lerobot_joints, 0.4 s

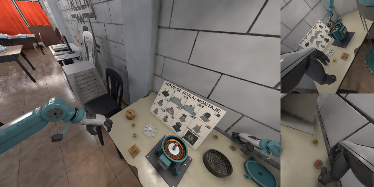R joints 24 83 -67 70 157 -12 -69, 360 -618 811, 0 -1 -100, 100 -4 0, 29, tips 16 17 107, 16 77 108, 6 43 74. L joints 43 58 -45 122 80 -66 -20, 388 181 986, 0 0 -100, -33 94 0, 48, tips 15 -16 125, 24 -78 125, 6 -79 126. Torso joints 364. Base. Camera 135 -3 1431, 77 -3 -63, -4 -100 0
{"right_j1.pos": 24.1, "right_j2.pos": 82.7, "right_j3.pos": -67.3, "right_j4.pos": 70.1, "right_j5.pos": 156.9, "right_j6.pos": -12.3, "right_j7.pos": -68.7, "right_grip.pos": 30, "right_thumb_x.pos": 15.8, "right_thumb_y.pos": 16.6, "right_thumb_z.pos": 107.0, "right_index_x.pos": 16.0, "right_index_y.pos": 76.8, "right_index_z.pos": 107.6, "right_middle_x.pos": 5.8, "right_middle_y.pos": 43.5, "right_middle_z.pos": 73.8, "left_j1.pos": 43.4, "left_j2.pos": 58.0, "left_j3.pos": -45.3, "left_j4.pos": 122.4, "left_j5.pos": 80.3, "left_j6.pos": -66.0, "left_j7.pos": -20.2, "left_grip.pos": 50, "left_thumb_x.pos": 14.8, "left_thumb_y.pos": -15.8, "left_thumb_z.pos": 124.5, "left_index_x.pos": 23.7, "left_index_y.pos": -78.1, "left_index_z.pos": 125.3, "left_middle_x.pos": 6.0, "left_middle_y.pos": -78.5, "left_middle_z.pos": 125.7, "t1.pos": 364.0, "forward.pos": 0.0, "left.pos": 0.0, "turn_left.pos": 0.0}

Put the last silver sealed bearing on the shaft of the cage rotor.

{"right_j1.pos": 14.2, "right_j2.pos": 75.1, "right_j3.pos": -54.5, "right_j4.pos": 62.6, "right_j5.pos": 151.5, "right_j6.pos": -14.2, "right_j7.pos": -69.5, "right_grip.pos": 30, "right_thumb_x.pos": 15.8, "right_thumb_y.pos": 16.4, "right_thumb_z.pos": 107.0, "right_index_x.pos": 16.2, "right_index_y.pos": 76.5, "right_index_z.pos": 108.0, "right_middle_x.pos": 5.8, "right_middle_y.pos": 43.5, "right_middle_z.pos": 73.9, "left_j1.pos": 43.4, "left_j2.pos": 58.0, "left_j3.pos": -45.3, "left_j4.pos": 122.3, "left_j5.pos": 80.3, "left_j6.pos": -66.0, "left_j7.pos": -20.3, "left_grip.pos": 50, "left_thumb_x.pos": 15.0, "left_thumb_y.pos": -15.5, "left_thumb_z.pos": 124.5, "left_index_x.pos": 23.5, "left_index_y.pos": -78.0, "left_index_z.pos": 125.6, "left_middle_x.pos": 5.9, "left_middle_y.pos": -78.7, "left_middle_z.pos": 125.8, "t1.pos": 364.1, "forward.pos": 0.0, "left.pos": 0.0, "turn_left.pos": 0.0}
